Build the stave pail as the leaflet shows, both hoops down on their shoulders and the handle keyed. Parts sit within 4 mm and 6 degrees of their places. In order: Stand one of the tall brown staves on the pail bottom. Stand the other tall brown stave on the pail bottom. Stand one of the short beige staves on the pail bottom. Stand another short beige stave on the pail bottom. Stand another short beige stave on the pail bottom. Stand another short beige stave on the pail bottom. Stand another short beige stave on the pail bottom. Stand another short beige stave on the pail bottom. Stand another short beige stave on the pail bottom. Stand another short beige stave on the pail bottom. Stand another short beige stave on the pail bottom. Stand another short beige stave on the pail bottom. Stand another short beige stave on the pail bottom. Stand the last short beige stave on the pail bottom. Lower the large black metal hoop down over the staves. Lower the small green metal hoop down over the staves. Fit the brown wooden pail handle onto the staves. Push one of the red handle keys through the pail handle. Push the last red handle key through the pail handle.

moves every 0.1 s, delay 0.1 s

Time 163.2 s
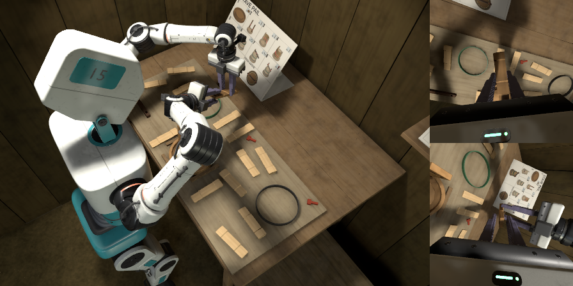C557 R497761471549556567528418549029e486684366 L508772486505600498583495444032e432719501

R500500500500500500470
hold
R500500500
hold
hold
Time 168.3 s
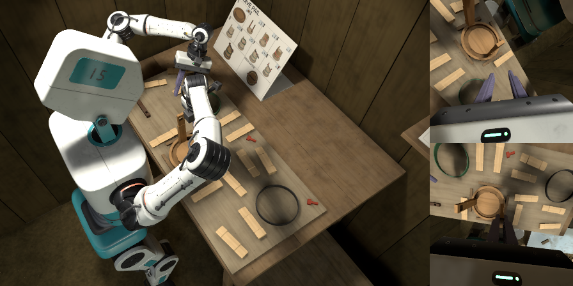C557 R481771430500600500554500416010e491686358 L462774482466591476407464496039e412720517

R499509500500500500500 L489502493492517499500e497496500
R500504500 L490502493491517498500e497499501
L490502493491517498500
R500500500 L490503493491516498500
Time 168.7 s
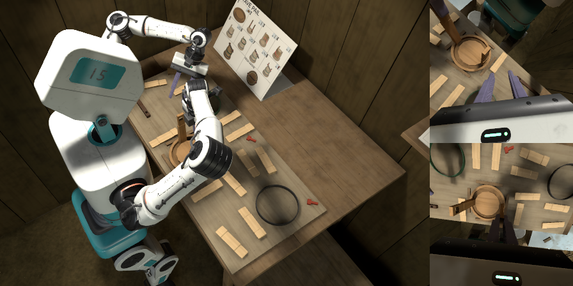C557 R481775430500600500554500416010e492686359 L457775479462589474409468526039e411720518

R500500500 L490503492491516498500
L490502492490516498500
L490502492490516498500
L491503491490516498500e499501501
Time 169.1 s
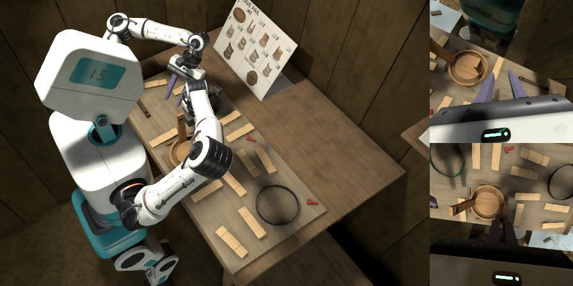C557 R481775430500600500554500416010e492686358 L453776475458586471418477552039e410724519

L491502491490516497500e500496499
L491502491490516497500e499502501
L491502491489516497500e500507502
L492502491490515497500
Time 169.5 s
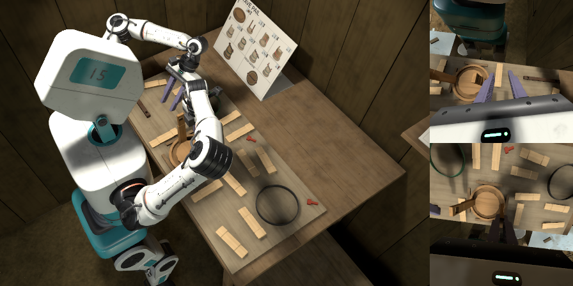C557 R481775430500600500554500416010e492686358 L449777471454583469433490573039e410724520

L494501493492511498500
L496501496495507499500
L498501498
L499500499499501500500
